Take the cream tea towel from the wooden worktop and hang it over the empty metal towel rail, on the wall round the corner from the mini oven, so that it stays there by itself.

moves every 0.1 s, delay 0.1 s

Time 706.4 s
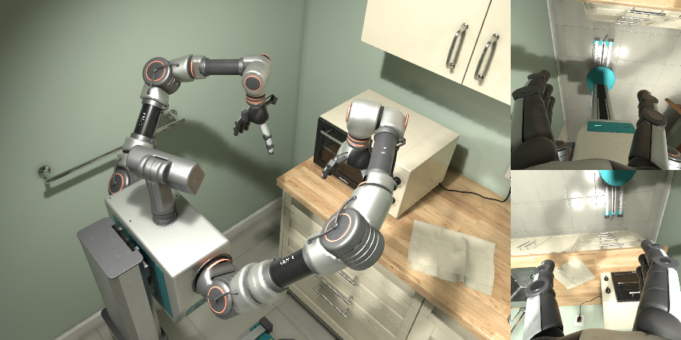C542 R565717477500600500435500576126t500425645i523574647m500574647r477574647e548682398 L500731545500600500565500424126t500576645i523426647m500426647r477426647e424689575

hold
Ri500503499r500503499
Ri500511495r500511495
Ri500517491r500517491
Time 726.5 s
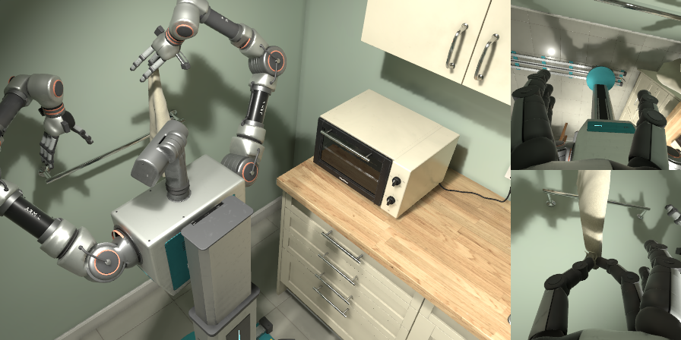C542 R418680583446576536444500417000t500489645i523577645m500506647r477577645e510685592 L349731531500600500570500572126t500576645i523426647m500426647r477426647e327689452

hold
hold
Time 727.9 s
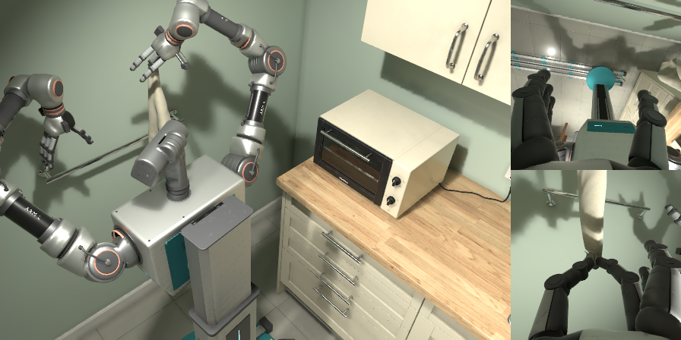C542 R418680583446576536444500417000t500489645i523577645m500506647r477577645e510685592 L349731531500600500570500572126t500576645i523426647m500426647r477426647e327689452

hold
hold
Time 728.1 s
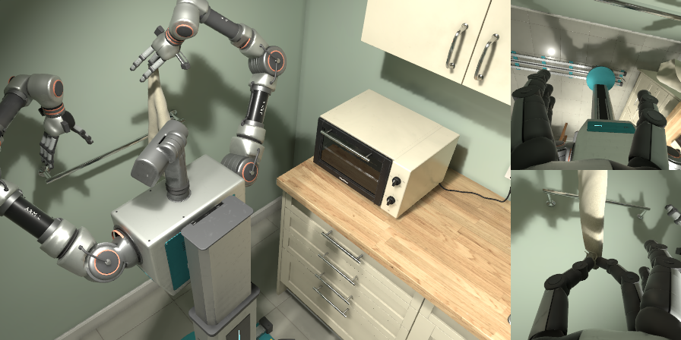C542 R418680583446576536444500417000t500489645i523577645m500506647r477577645e510685592 L349731531500600500570500572126t500576645i523426647m500426647r477426647e327689452

hold
hold
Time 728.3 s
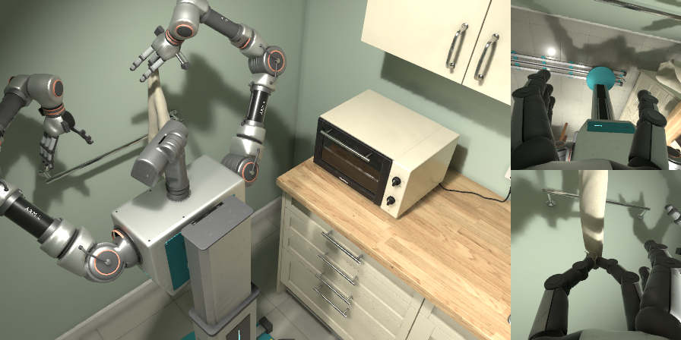C542 R418680583446576536444500417000t500489645i523577645m500506647r477577645e510685592 L349731531500600500570500572126t500576645i523426647m500426647r477426647e327689452

hold
hold
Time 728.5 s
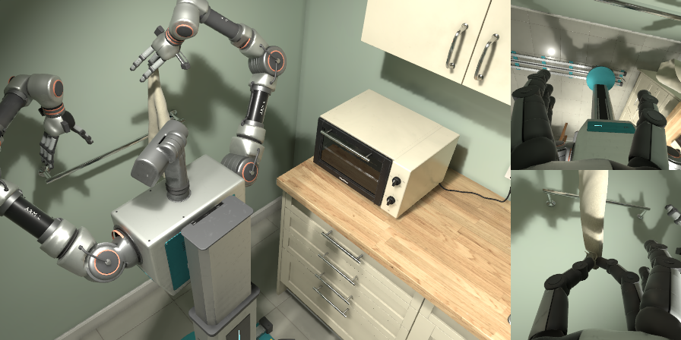C542 R418680583446576536444500417000t500489645i523577645m500506647r477577645e510685592 L349731531500600500570500572126t500576645i523426647m500426647r477426647e327689452

hold
hold
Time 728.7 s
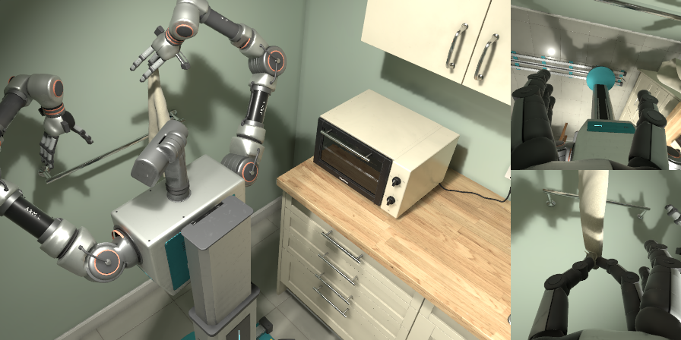C542 R418680583446576536444500417000t500489645i523577645m500506647r477577645e510685592 L349731531500600500570500572126t500576645i523426647m500426647r477426647e327689452

hold
hold
